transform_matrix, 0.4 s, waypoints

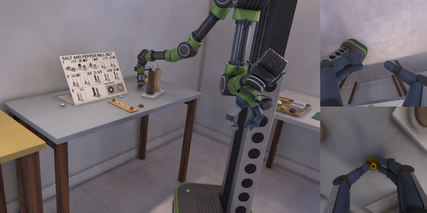R 548 -574 33, 0 1 -100, -33 94 1, 18, tips 0 -17 144, 12 18 146, -12 17 146. L 120 552 233, 0 0 -100, 87 50 0, 42, tips 0 30 129, 12 -29 131, -12 -29 131. Base. Camera 418 1408 605, -2 -94 -35, -100 -1 9
right matrix: -0.943 -0.332 -0.005 0.548 -0.332 0.943 0.011 -0.574 0.001 0.012 -1.000 0.033; gripper: 0.018; thumb: 0.000 -0.017 0.144; index: 0.012 0.018 0.146; middle: -0.012 0.017 0.146
left matrix: -0.497 0.868 0.000 0.120 0.868 0.497 -0.003 0.552 -0.002 -0.002 -1.000 0.233; gripper: 0.042; thumb: 0.000 0.030 0.129; index: 0.012 -0.029 0.131; middle: -0.012 -0.029 0.131
base: 0.000 0.000 0.000

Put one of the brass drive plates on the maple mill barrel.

right matrix: -0.943 -0.333 -0.004 0.535 -0.333 0.943 0.010 -0.566 0.001 0.011 -1.000 0.098; gripper: 0.003; thumb: 0.000 -0.009 0.142; index: 0.012 0.010 0.144; middle: -0.012 0.011 0.144
left matrix: -0.497 0.868 0.000 0.120 0.868 0.497 -0.004 0.552 -0.003 -0.002 -1.000 0.233; middle: -0.012 -0.028 0.131
